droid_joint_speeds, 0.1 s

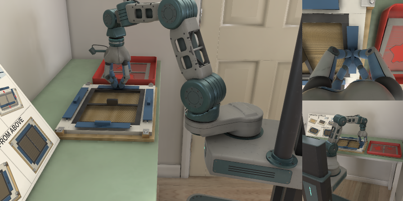R joints -35 61 18 90 2 72 94, 553 -83 28, 0 -1 -100, -53 -85 1, 15, tips 0 -17 156, 17 0 157, 0 17 156, -18 0 156. Torso joints 428. Base. Camera 130 1011 487, 23 -88 -42, -97 -25 1

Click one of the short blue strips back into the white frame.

[0.00, 0.00, -0.01, -0.01, 0.00, 0.02, 0.00, 0.87, 0.000, -0.025, 0.006, 0.020, 0.000, 0.001, 0.000, 0.020, 0.001, -0.029, 0.000, 0.002, 0.000, 0.000, 0.000, 0.00]
